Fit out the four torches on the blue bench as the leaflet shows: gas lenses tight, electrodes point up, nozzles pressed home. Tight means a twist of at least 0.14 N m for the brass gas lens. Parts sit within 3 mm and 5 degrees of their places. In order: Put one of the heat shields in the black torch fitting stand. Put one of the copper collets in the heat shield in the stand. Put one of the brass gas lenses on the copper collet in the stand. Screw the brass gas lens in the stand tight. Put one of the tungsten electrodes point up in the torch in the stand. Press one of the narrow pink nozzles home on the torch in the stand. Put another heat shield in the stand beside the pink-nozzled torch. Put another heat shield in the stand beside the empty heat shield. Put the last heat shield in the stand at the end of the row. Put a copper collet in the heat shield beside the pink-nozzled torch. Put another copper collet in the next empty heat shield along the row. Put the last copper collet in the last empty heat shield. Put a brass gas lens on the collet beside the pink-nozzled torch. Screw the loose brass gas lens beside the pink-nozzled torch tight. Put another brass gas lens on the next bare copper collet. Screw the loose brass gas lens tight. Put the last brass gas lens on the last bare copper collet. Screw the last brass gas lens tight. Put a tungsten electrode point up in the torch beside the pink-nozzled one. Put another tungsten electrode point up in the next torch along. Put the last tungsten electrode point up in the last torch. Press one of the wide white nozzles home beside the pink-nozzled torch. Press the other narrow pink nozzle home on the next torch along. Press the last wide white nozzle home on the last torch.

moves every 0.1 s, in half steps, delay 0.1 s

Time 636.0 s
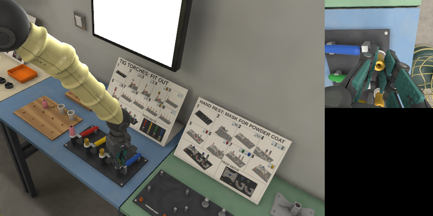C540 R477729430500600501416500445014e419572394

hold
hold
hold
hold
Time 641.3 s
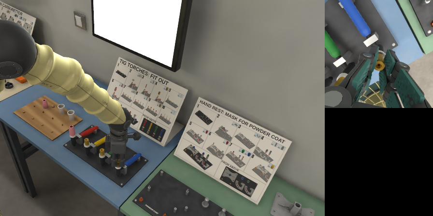C540 R477729430499600500507500400014e428577374

R498500501500512500500
R498500501500520500500
R500500500500496500500
hold
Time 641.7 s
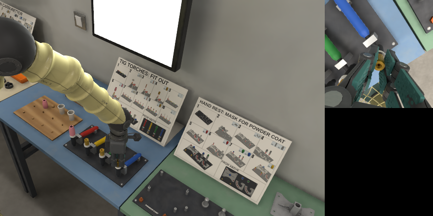C540 R477729430499600500500500400014e427576376

hold
hold
hold
R500500500500498500515
R500500500500498500510
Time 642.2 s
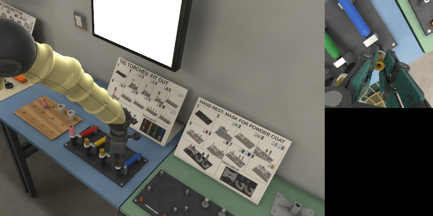C540 R477729430499600500505500400014e427577375

hold
hold
R498498501
hold
hold
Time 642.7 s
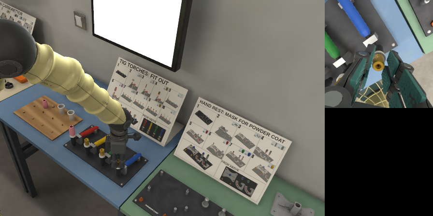C540 R477729430499600500506500400024e427577375

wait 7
R498486501
R498470501
R498454501
R497442503e472480472
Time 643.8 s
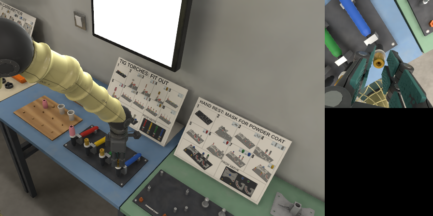C540 R477726430499600500506500400024e426575374

R491432514
R481432529500498500500
R467454553501490497500
R457480572502482495500e482486531
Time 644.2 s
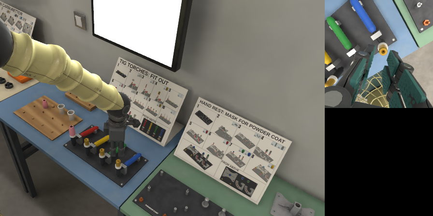C540 R475712433499600500507500400024e418570370

R453496578502478493500
R453498578503478492500
R451496579503478492500e485494540
R450494577503478492500
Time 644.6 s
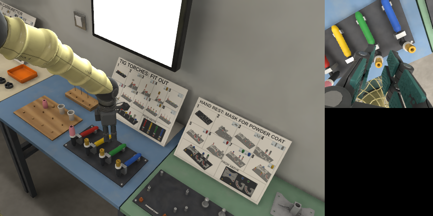C540 R466709450504600502522501402024e413567379

R452496576504476494500
R453496578504476494500
R451496579506478493500
R451496579506478493503
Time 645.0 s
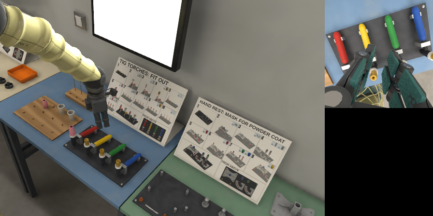C540 R455708467509599505539501408024e409565389

R451496579503478492500e481498546
R454496580503478492500
R453498578504476494496
R450498577504476494500
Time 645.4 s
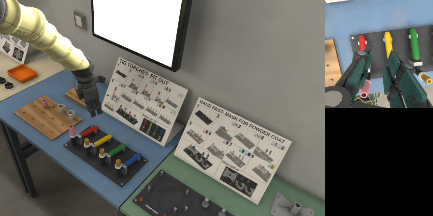C540 R444708484514599509553501415027e404565401

R452498576505478492500
R453496578505478492500
R452496581504478494500
R453496578504478494500e487510544
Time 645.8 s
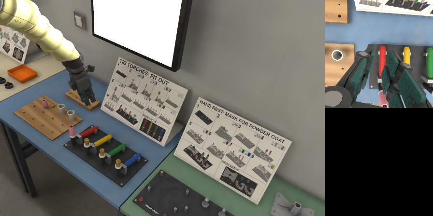C540 R434707501517597515567499426023e398565412

R458498580503478492500
R463500583503478492500
R474504587503484497500
R487508589504492499500
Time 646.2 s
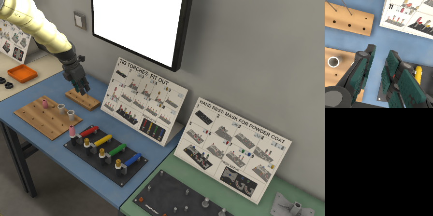C540 R424707519520596519579496438023e394568424

R500510588502496499500
R500510590e512540558
R499510586
R499512582
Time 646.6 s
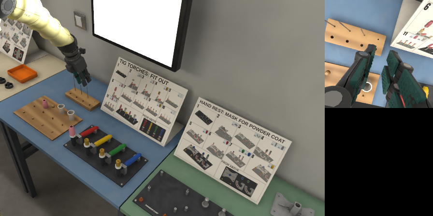C540 R423709539519596521581496442023e395576437

R500514573
R500518562
R500524545
R501530525e504526526
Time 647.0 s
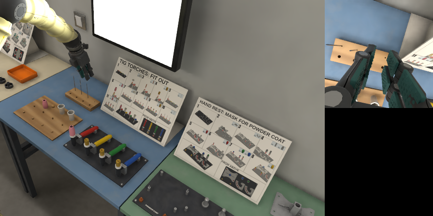C540 R423712556519596521581496442023e396585449

R502530512
R502522506
R501512502
hold
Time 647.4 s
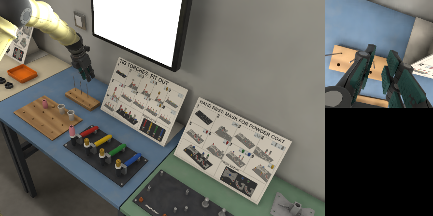C540 R423718559519596521581496442023e396589453

hold
hold
hold
R498506501500500500503
R497514499500500500503
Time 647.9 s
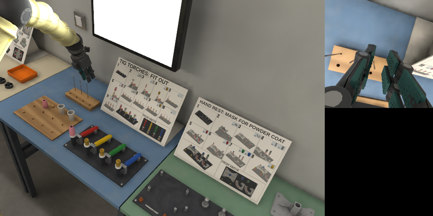C540 R423719559519596521581496442023e396589454

R499522498500500500503
R501526497500500500494
R499526498
R499522498
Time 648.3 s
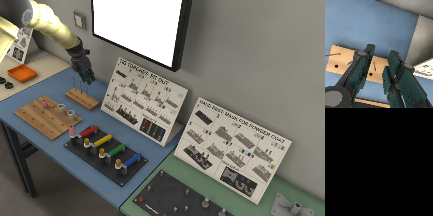C540 R423723559519596521581497442023e396591455

R499516498
R498512501
R498506501
hold
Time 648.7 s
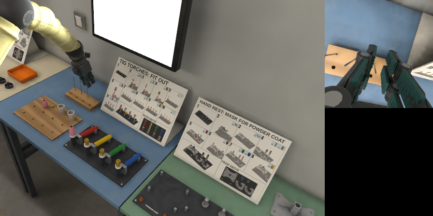C540 R423727559519596521581496442020e396593457

hold
R500498500500500500480
hold
R500500500
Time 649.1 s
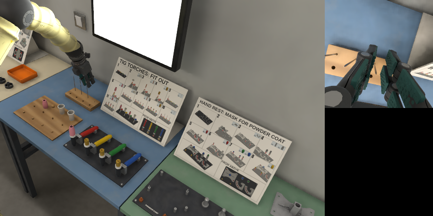C540 R423727559519596521581496442012e396593457

hold
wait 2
R500492500
R500484500
R498476501e504490488
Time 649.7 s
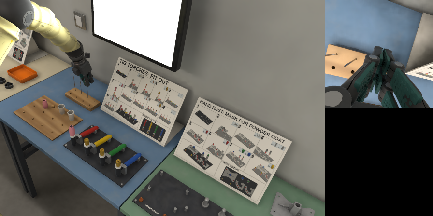C540 R423727559519596521581496442002e396593457

R498472501
R500472500
R500470500
R499466503
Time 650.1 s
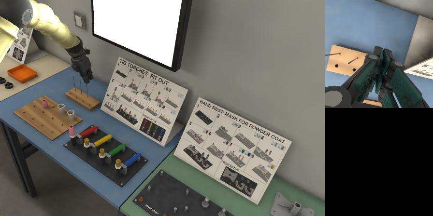C540 R423721559519596521581496442002e396590455

R499464498
R496464478
R492462458
R488464436e494454446
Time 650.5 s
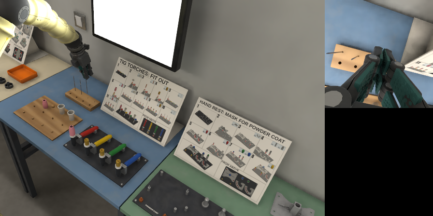C540 R423714557519596521581496442002e395586450

R487472421500500500500
R488478414501500502500
R488480414501500502500
R493478415e495458431
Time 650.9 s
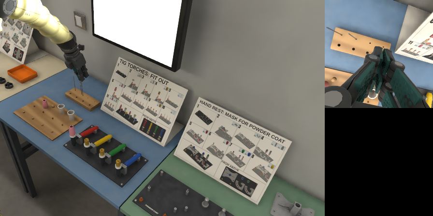C540 R420707541519596523581497442002e393575437

R499478415500500500500
R513480416
R529482418501502502500
R539484423e531484424
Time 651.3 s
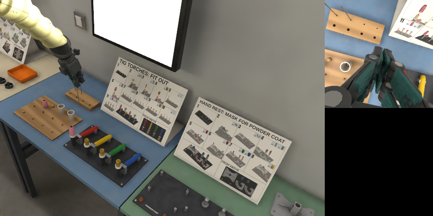C540 R420703523519595524582498442002e392566422

R543484423
R542484426500500500500
R542484426
R542484426500500500500
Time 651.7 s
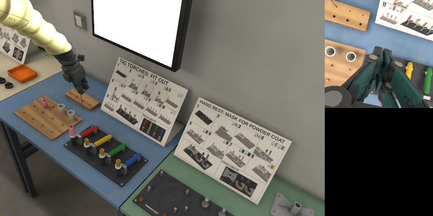C540 R429699506518595525581500442002e398563405

R540484427e529496418
R540486425500500500500
R537490424
R532492421
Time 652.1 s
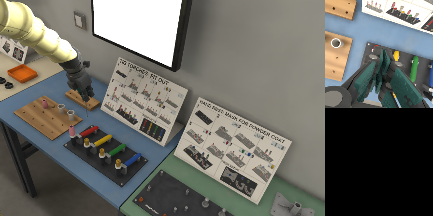C540 R439696489518595526581500442002e403562387

R526494423
R516498447
R505500474
R499502487
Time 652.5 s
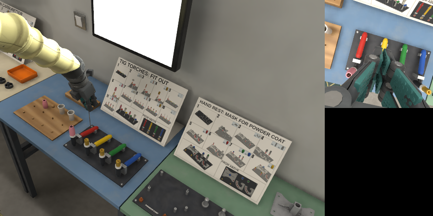C540 R444694473518595526581501442002e405562372

R500500489
R501498485
R501500485
R494504485497498503500e478490509
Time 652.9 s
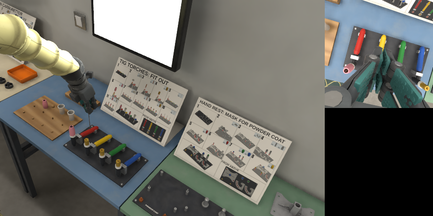C540 R445695470518595525581500442002e404561370

R490508485496498506500e432468552
R495502487499500503500e397458583
R501494487500502496500e386462589
R500496477e394472580
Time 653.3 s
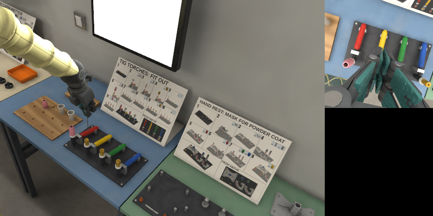C540 R444696467516596525582502442002e392556379

R495500465501500497500e406480568
R490502469e426488552
R489502476e445494541
R492502486e467498526
